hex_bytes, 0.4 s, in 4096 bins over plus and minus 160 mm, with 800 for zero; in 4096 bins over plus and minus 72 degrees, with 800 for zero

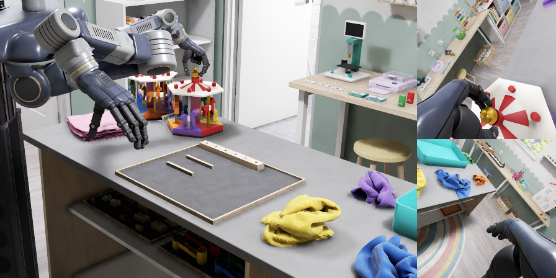R -176 430 1148, 2 100 0, 93 -2 -37, 96, tips 15 -12 123, 21 106 124, 4 106 125, -13 107 122, -28 104 102. L -41 586 2282, -1 100 1, -99 -1 -15, 35, tips 14 -21 124, 24 -70 125, 7 -72 125, -10 -41 59, -22 -41 53. Base. Camera 816, 1 35 94, 100 -2 0

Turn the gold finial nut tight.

8018078038008008000008008008008008008008008008008008008008008008007FE7F87F87F68003389FF80B7F47FF8007F17FE8008008007FE7FD81880A818841800800800
